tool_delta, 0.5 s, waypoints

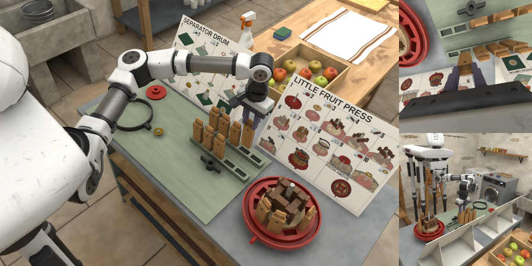R 180 750 698, 0 100 0, -71 0 70, 29. Base. Camera 931, 1 75 66, 100 -2 0

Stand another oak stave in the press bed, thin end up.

R522459364500500474471 B500500500
